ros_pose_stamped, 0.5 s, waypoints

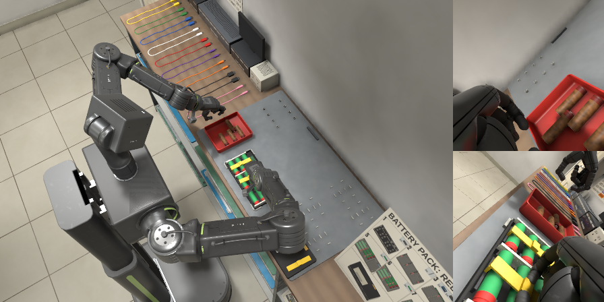R 434 3 27, 4 10 -99, 9 99 10, 4, tips 18 27 88, 15 49 91, 6 38 53, -9 36 47, -18 35 42. L 430 271 102, 10 -1 -99, -99 10 -10, 13, tips 14 -21 90, 14 -57 92, 5 -36 62, -9 -34 55, -18 -32 50. Base. Camera 103 -617 1370, 19 49 -85, 88 -47 -7
right_pose: {position: {x: 0.4339, y: 0.0026, z: 0.0271}, orientation: {x: 0.045, y: 0.998, z: 0.050, w: 0.018}}
right_gripper: {position: 0.0044}
right_thumb: {thumb_x: 0.0179, thumb_y: 0.0268, thumb_z: 0.0884}
right_index: {index_x: 0.0154, index_y: 0.0495, index_z: 0.0910}
right_middle: {middle_x: 0.0055, middle_y: 0.0382, middle_z: 0.0525}
right_ring: {ring_x: -0.0088, ring_y: 0.0357, ring_z: 0.0469}
right_little: {little_x: -0.0184, little_y: 0.0354, little_z: 0.0424}
left_pose: {position: {x: 0.4295, y: 0.2711, z: 0.1017}, orientation: {x: -0.671, y: 0.739, z: -0.039, w: 0.034}}
left_gripper: {position: 0.0127}
left_thumb: {thumb_x: 0.0141, thumb_y: -0.0214, thumb_z: 0.0901}
left_index: {index_x: 0.0143, index_y: -0.0572, index_z: 0.0915}
left_middle: {middle_x: 0.0053, middle_y: -0.0362, middle_z: 0.0621}
left_ring: {ring_x: -0.0086, ring_y: -0.0341, ring_z: 0.0553}
left_little: {little_x: -0.0182, little_y: -0.0323, little_z: 0.0503}
base: {forward: 0.0000, left: 0.0000, turn_left: 0.000}

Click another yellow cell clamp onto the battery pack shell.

right_pose: {position: {x: 0.4345, y: 0.0028, z: 0.0272}, orientation: {x: 0.046, y: 0.997, z: 0.051, w: 0.018}}
right_gripper: {position: 0.0085}
right_thumb: {thumb_x: 0.0174, thumb_y: 0.0231, thumb_z: 0.0891}
right_index: {index_x: 0.0144, index_y: 0.0524, index_z: 0.0912}
right_middle: {middle_x: 0.0055, middle_y: 0.0378, middle_z: 0.0529}
right_ring: {ring_x: -0.0085, ring_y: 0.0355, ring_z: 0.0471}
right_little: {little_x: -0.0181, little_y: 0.0354, little_z: 0.0423}
left_pose: {position: {x: 0.4299, y: 0.2714, z: 0.1015}, orientation: {x: -0.671, y: 0.739, z: -0.039, w: 0.034}}
left_gripper: {position: 0.0124}
left_thumb: {thumb_x: 0.0142, thumb_y: -0.0216, thumb_z: 0.0902}
left_index: {index_x: 0.0144, index_y: -0.0570, index_z: 0.0915}
left_middle: {middle_x: 0.0053, middle_y: -0.0362, middle_z: 0.0618}
left_little: {little_x: -0.0179, little_y: -0.0323, little_z: 0.0505}
